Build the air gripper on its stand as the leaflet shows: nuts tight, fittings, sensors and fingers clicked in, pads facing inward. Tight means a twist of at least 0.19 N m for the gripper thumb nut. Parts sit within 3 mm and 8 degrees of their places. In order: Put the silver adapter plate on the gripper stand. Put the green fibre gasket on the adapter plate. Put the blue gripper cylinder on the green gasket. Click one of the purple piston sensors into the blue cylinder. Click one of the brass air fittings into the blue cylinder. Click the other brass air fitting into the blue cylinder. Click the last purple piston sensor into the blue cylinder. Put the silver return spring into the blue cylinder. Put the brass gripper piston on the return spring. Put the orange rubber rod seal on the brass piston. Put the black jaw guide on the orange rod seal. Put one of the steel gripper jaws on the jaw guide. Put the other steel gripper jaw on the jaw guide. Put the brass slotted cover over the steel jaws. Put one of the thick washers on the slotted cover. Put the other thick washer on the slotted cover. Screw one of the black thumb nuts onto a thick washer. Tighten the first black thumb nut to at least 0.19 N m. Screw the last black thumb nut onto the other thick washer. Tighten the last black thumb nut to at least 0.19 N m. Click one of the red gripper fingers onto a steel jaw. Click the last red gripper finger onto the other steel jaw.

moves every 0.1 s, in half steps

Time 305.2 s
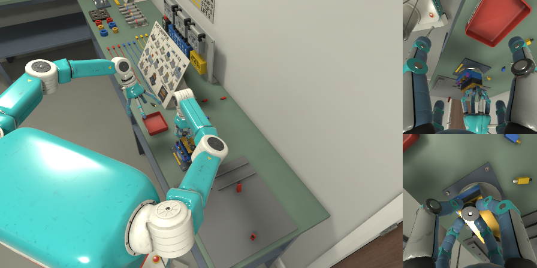C551 R486736444500600501566501424029t500478623i521500623m500519622r479500622e509676375 L440721467537590475486532594126t500573623i573500623m500427623r427500623e365654437

Ri507500500m500507501r494500501
Rt500497500i505500500
Rm500504501
Rm500505501
R501494498t500499500r499500500
R501492498500492500500m500506501
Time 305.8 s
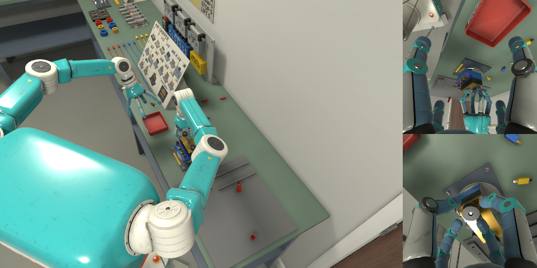C551 R485735444500600500566500425038t500474623i527500623m500525622r474500623e509676375 L440721467537590475486532594126t500573623i573500623m500427623r427500623e365654437

R501492498500454500500
R499494497501414498500m500501500
R499496497501394498500m500499500
R501498498500390500500m500498500
R502496501500390500500e503486503
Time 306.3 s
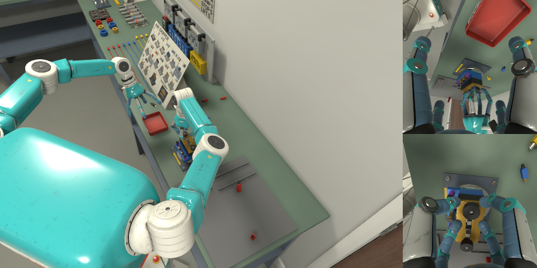C551 R486735444500600500599500490041t500473623i527500623m500528623r474500623e509674375 L440721467537590475486532594126t500573623i573500623m500427623r427500623e365654437

R500496500500390500500
R499496497500390500500
R499496497500390500500
R501496498501390498500
R501496498501390498500e502490505
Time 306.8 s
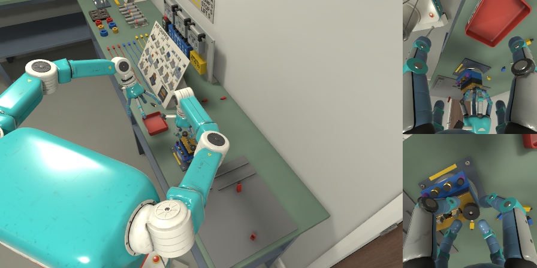C551 R486735444500600501560499580040t500473623i527500623m500527623r474500623e510672376 L440721467537590475486532594126t500573623i573500623m500427623r427500623e365654437

R498496499500390500500
R499498497500390500500
R501498498500390500500
R501498498500390500500
R499496497501390498500e502488505
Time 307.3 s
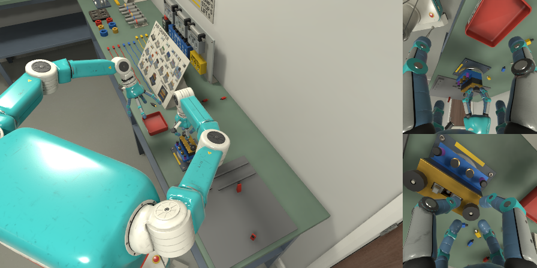C551 R486735444500600501462499592040t500473623i527500623m500527623r474500623e511670376 L440721467537590475486532594126t500573623i573500623m500427623r427500623e365654437

R499496497501390498500
R501496498498390499500
R498498499498390499500
R496496498500390500500
R499496497500390500500
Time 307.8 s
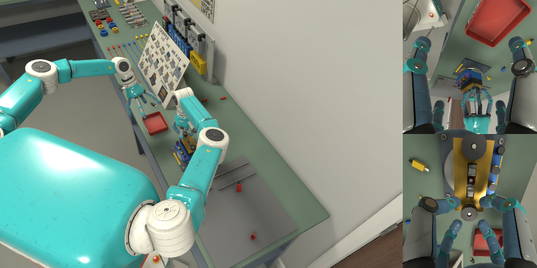C551 R486735444500600500401500514040t500473623i527500623m500527623r474500623e511669377 L440721467537590475486532594126t500573623i573500623m500427623r427500623e365655437

R501496498500390500500
R501496498500390500500e502490501
R499496497500390500500
R499496497500390500500
R499498497500390500500
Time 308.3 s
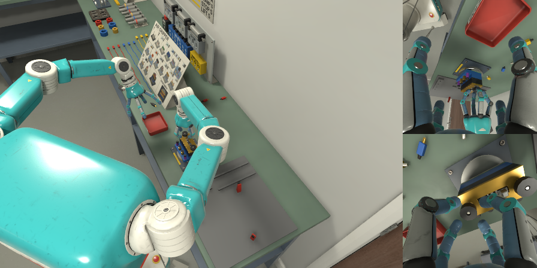C551 R486734444500600500437500422040t500473623i527500623m500527623r474500623e511667377 L440721467537590475486532594126t500573623i573500623m500427623r427500623e365654437

R499498497500390500500
R499498497502388501500
R498498499502396501500e502492501
R499498497501436498500
R498496499501478498500
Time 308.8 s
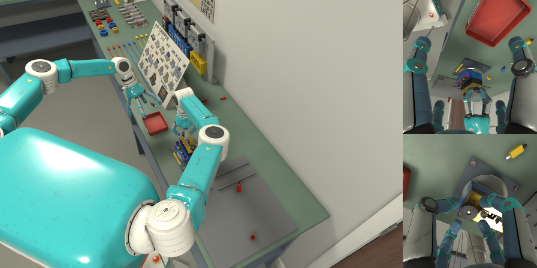C551 R486735444500600500521500402040t500473623i527500623m500527623r474500623e511666377 L440721467537590475486532594126t500573623i573500623m500427623r427500623e365654437

R499496497500496500500
hold
hold
R500502500t500503500i497500500m500496500r503500500
R500506500t500510500i490500500m500495500r504500500
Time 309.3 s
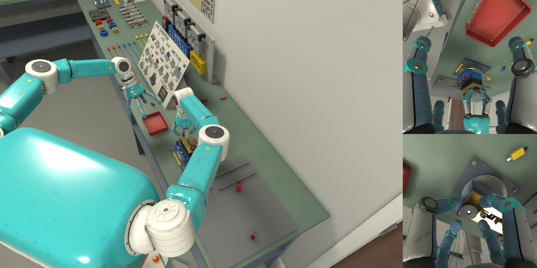C551 R486735444500600500523500403039t500474623i526500623m500526623r474500623e511666377 L440721467537590475486532594126t500573623i573500623m500427623r427500623e365654437

R498504499t500504500
R499502497500508500500t500504500i495500500m500496500r504500500
R499502497500546500500t500503500i497500500m500496500r504500500
R499498497500588500500i501500500m500496500r504500500
R499496497500606500500t500501500i499500500m500500501r501500500
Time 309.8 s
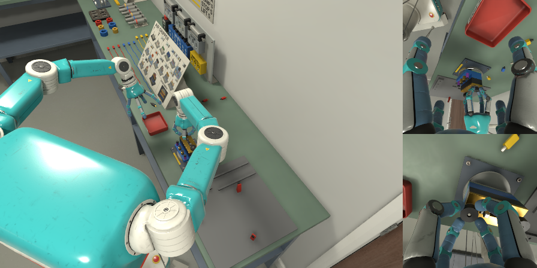C551 R486736444500600500489500401026t500481623i519500623m500519623r480500623e510667377 L440721467537590475486532594126t500573623i573500623m500427623r427500623e365654437

R502498496500610500500t500507497i488500495m500491496r509500496
R502498496502610501500t500513493i480500490m500483491r517500491
R500496496500610500500t500517490i477500486m500478487r522500487e503500499
R499496497500610500500t500517490i477500486r523500486
R499496497500610500500t500518489i476500484m500478486r525500484
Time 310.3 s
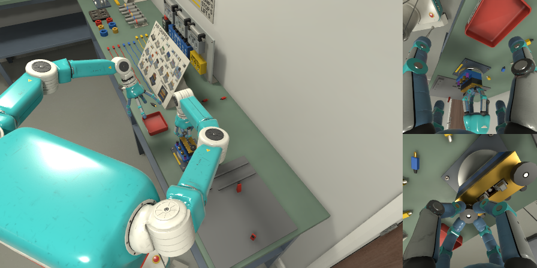C551 R486736444500600500409500458020t500483622i515500622m500516621r482500621e511669377 L440721467537590475486532594126t500573623i573500623m500427623r427500623e365654437

R499496497500610500500t500516491i478500487m500480488r522500487
R499496497500610500500t500514493i481500489m500482490r520500489e501498498
R502494496500610500500t500516491i478500486m500479487r523500486
R502494496500612500500t500518490i475500484m499477485r526500484
R502496496500612500500t500519489i474500483m499475484r527500483
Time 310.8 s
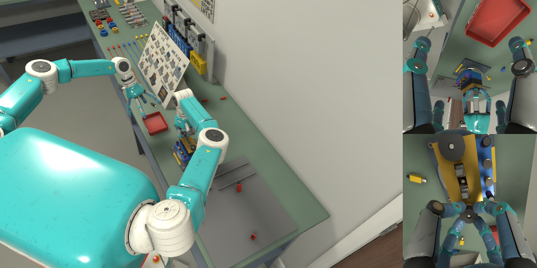C551 R485736444500600500418500557019t500483622i515500622m500516621r482500621e510670377 L440721467537590475486532594126t500573623i573500623m500427623r427500623e365655437

R502496496500610500500m499475484
R502496496500610500500m499475484
R501494494500612500500t500518489m499475484
R501494494500612500500e503502499
R501494494500610500500
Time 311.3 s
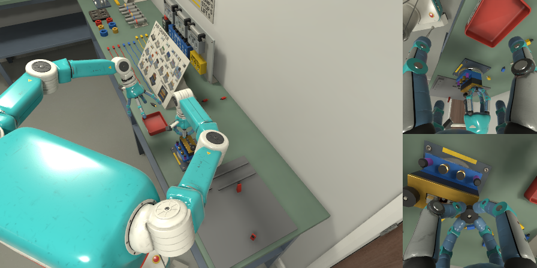C551 R485736445500600501507499600019t500484622i515500622m500516621r483500621e510671376 L440721467537590475486532594126t500573623i573500623m500427623r427500623e365654437

R501494494500610500500
R501494494500610500500
R501494494500610500500
R501496494500610500500e501502498
R501494494500610500500
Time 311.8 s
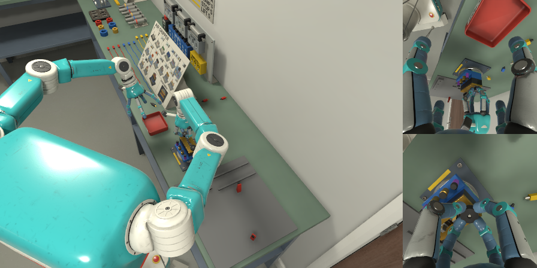C551 R486736445500600501589499545019t500484622i516500622m500516621r483500621e509673376 L440721467537590475486532594126t500573623i573500623m500427623r427500623e365654437

R498494495500610500500t500517490i473500482m499475484r525500484
R498494495499610502500m499476484
R498494495499610502500
R496494494500610500500
R496494494500602500500t500518489m499476484e501504498
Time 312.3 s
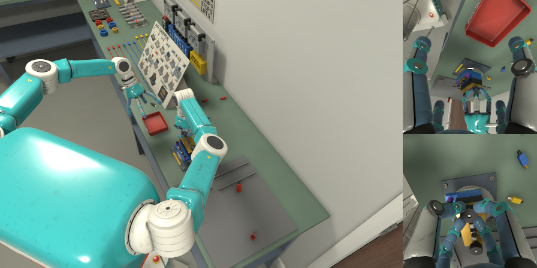C551 R486736445500600500585500447019t500483622i516500622m500516621r483500621e508676375 L440721467537590475486532594126t500573623i573500623m500427623r427500623e365654437

R498494495500566500500
hold
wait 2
Rt500510495i485500492m499487493r514500493
R496494494t500501500i499500500m500499500r501500500
Rt500499500i501500500m500501500r499500500
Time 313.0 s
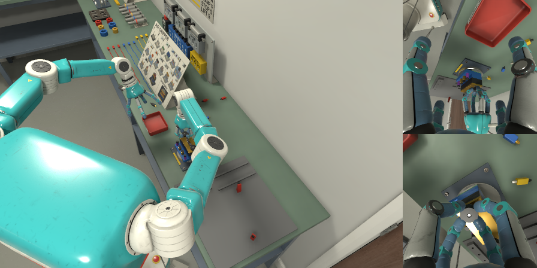C551 R486736444500600500565500424022t500481623i517500623m500516622r482500622e509676375 L440721467537590475486532594126t500573623i573500623m500427623r427500623e365655437

Rt500498500i502500500m500503500r497500500
Rt500497499i503500499m500503499r497500499
Rt500495499i507500499m500506500r494500500
R499496497t500494500i508500500m500507501r494500501
Rt500496501m500506502
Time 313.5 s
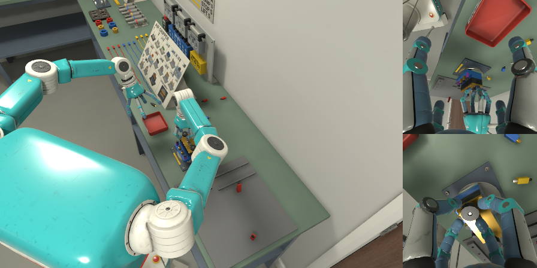C551 R486736444500600500566500425034t500475622i525500622m500522621r476500622e509676375 L440721467537590475486532594126t500573623i573500623m500427623r427500623e365655437

Ri503500501m500505502r497500501
Rm500506502r498500501
R499496497m500507502
R499492497
R501492498500476500500m500507502
R501494498500432500500
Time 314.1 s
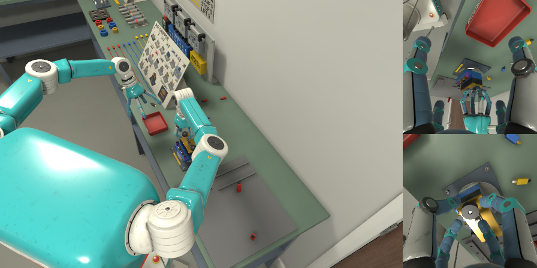C551 R486735444500600500571500430041t500474623i527500623m500528623r474500623e509675375 L440721467537590475486532594126t500573623i573500623m500427623r427500623e365655437

R499496497500402500500m500500501
R498496499500392500500m500498500
R500496500500390500500m500497499
R501498498500390500500e504490502
R501498498500390500500
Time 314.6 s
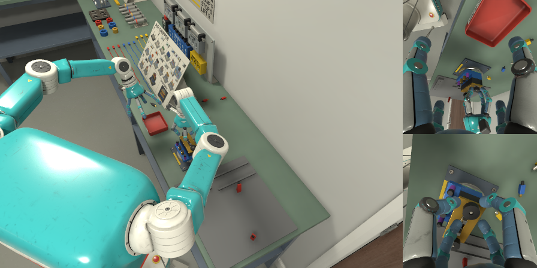C551 R486735444500600500598500520040t500474623i527500623m500527623r474500623e510673376 L440721467537590475486532594126t500573623i573500623m500427623r427500623e365654437

R501496498500390500500
R499494497500388500500
R499496497500388500500e505488502
R499498497500390500500
R499496497500390500500
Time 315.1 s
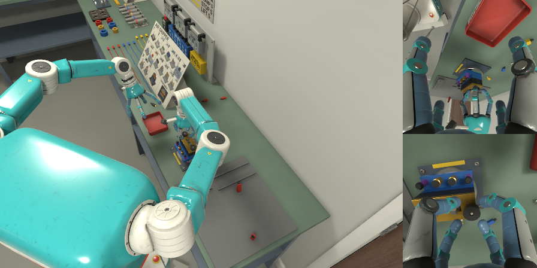C551 R486735444500600500533500595040t500474623i527500623m500527623r474500623e511671376 L440721467537590475486532594126t500573623i573500623m500427623r427500623e365655437

R498496499500390500500
R499498497500390500500
R499498497500390500500
R501496498500390500500
R500496500501390498500e498488504
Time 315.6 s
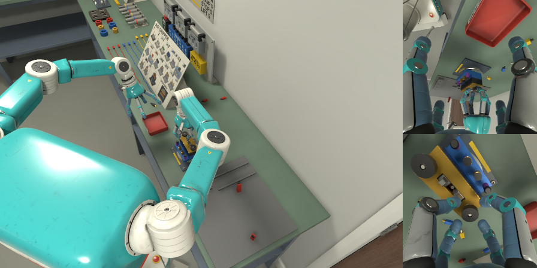C551 R486735444500600500435500576040t500474623i527500623m500527623r474500623e511670376 L440721467537590475486532594126t500573623i573500623m500427623r427500623e365655437

R499498497501390498500
R499498497500390500500
R498498499500390500500
R498496499500390500500
R498496499500390500500
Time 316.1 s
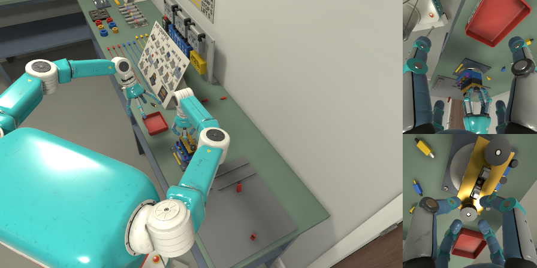C551 R486735444500600500401500483040t500474623i527500623m500527623r474500623e511669377 L440721467537590475486532594126t500573623i573500623m500427623r427500623e365654437

R501496498501390498500e500492504
R501496498501390498500
R499496497500390500500
R499496497500390500500
R499496497500390500500
